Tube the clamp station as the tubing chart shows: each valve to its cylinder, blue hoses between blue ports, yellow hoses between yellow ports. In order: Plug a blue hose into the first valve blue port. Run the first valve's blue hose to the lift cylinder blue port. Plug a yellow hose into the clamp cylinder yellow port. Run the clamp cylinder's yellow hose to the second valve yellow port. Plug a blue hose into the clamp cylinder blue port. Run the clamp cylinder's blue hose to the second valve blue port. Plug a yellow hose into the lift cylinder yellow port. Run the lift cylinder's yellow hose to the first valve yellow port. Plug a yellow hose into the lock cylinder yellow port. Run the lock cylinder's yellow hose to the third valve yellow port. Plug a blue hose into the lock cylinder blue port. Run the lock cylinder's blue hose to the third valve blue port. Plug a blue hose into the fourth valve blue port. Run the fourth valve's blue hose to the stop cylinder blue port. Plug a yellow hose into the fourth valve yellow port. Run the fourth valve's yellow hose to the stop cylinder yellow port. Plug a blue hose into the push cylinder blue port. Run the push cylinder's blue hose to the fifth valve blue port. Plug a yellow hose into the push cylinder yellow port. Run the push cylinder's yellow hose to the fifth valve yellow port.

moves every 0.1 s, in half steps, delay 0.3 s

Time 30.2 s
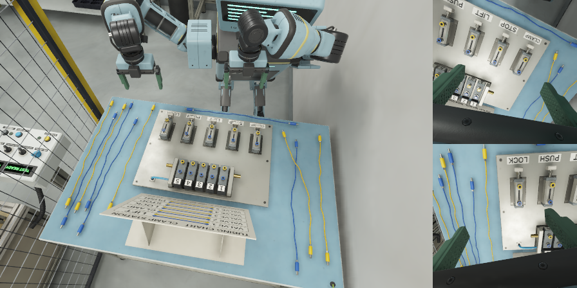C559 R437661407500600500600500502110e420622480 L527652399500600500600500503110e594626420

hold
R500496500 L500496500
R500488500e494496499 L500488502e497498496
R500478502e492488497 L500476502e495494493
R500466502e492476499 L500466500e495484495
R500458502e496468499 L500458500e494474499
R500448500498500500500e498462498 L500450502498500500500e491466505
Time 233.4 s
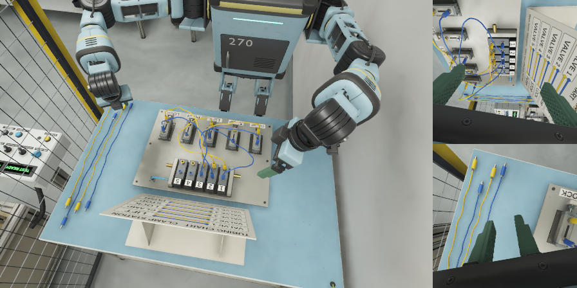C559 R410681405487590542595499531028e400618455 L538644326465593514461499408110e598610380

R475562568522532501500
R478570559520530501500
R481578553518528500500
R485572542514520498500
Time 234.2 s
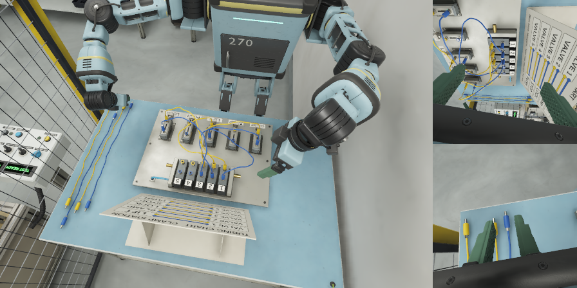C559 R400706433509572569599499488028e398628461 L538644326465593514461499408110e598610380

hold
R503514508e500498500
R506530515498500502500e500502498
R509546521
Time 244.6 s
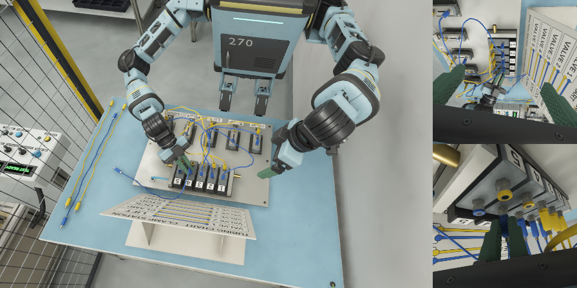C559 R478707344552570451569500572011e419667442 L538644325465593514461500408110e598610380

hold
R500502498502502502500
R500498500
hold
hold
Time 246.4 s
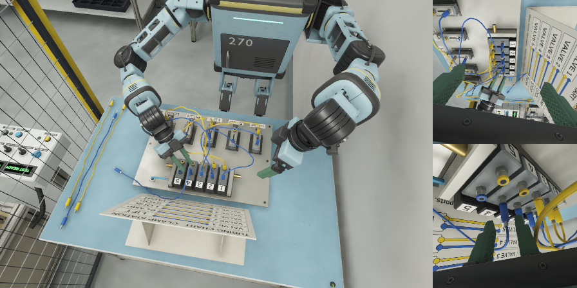C559 R475699347550572452569500572028e416662443 L538644326465593514461499408110e598610381

R474428503526486529500
R460436501524488531500
R450448501522488531500
R437464500522488531500e518444465
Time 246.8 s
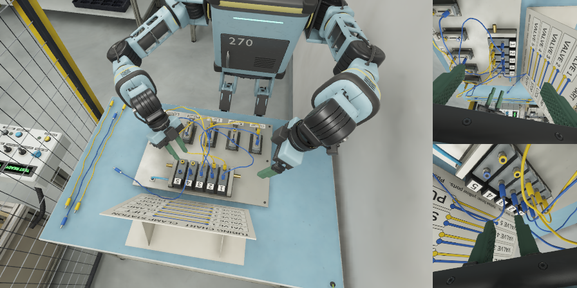C559 R472681349540585466564501577028e416651435 L538644326465593514461499408110e598610381

R429480499522488531510
R425496496520486532500
R427514494518486532500
R428526491519488534500
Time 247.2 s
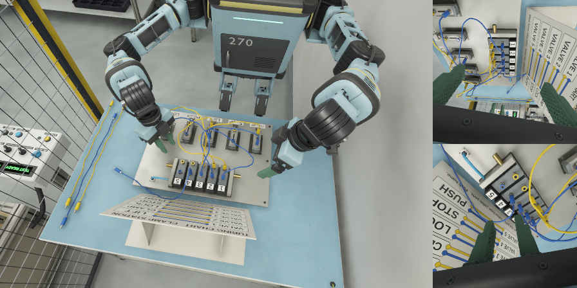C559 R461670349522596485556500583028e420639425 L538644326465593514461499408110e598610381

R430538491519488534500
R434548490517488534500
R436554490515488534500
R438556492515486534500
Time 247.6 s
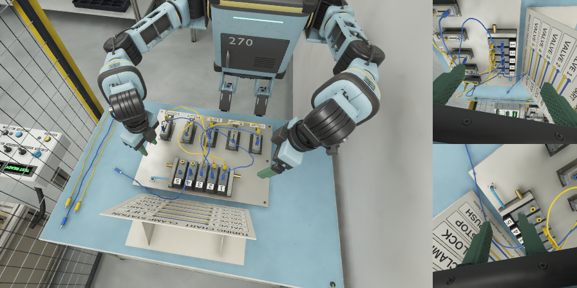C559 R446672348500600501548500588038e424633420 L538644326465593514461499408110e598610381

R441558494513486535500
R443562497513488537500
R444564503511488537500
R445566511511486537500
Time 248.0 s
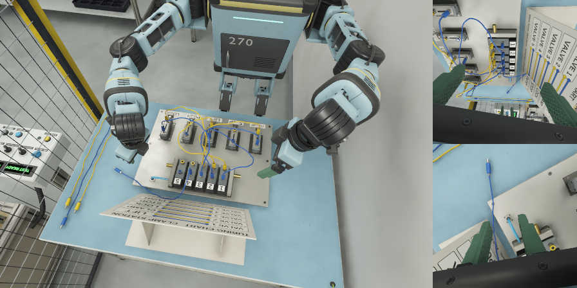C559 R432682346475596512540499592038e430634415 L538644326465593514461499408110e598610381

R446566519511486535500
R449566525508488533500e497530508
R455562528506490528500
R465550527504492518500
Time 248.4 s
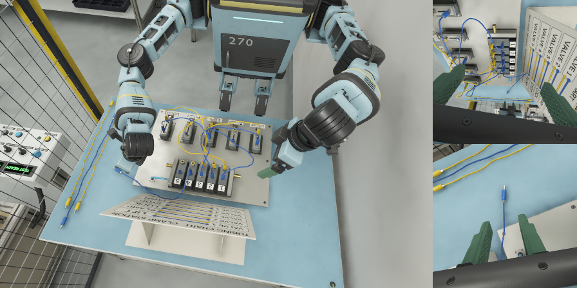C559 R419696347449584517532500595038e435639413 L538644326465593514461499408110e598610381

R477532521503496508500
R487516512
R497506504500500502500
hold
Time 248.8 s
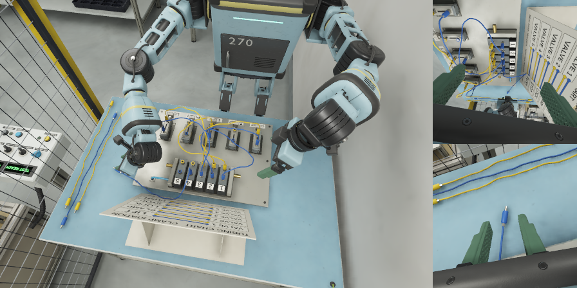C559 R410708353433572517524500597038e433646416 L538644326465593514461499408110e598610381

hold
R494510497500500498490
R485520496500498498500
R475534495
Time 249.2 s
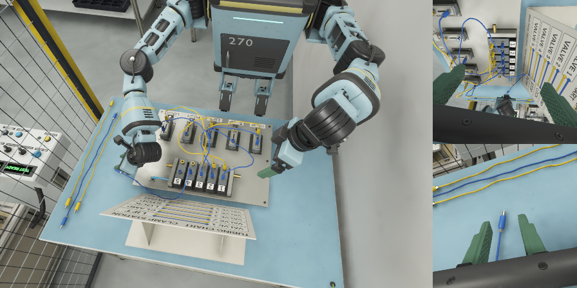C559 R408710354431571517524500597038e433647417 L538644326465593514461499408110e598610381

R471544494498496500500
R475548495
R481542496
R490532497500498500500
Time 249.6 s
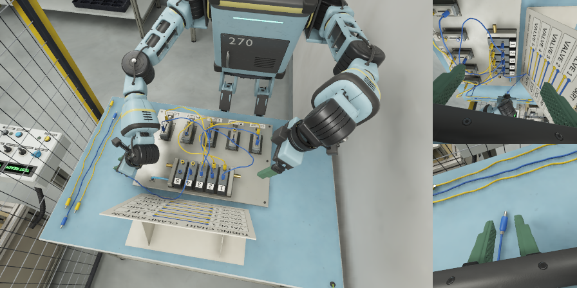C559 R405714354432571517523500597028e434649416 L538644326465593514461499408110e598610381

R496524499
R500516500
R500510500
hold
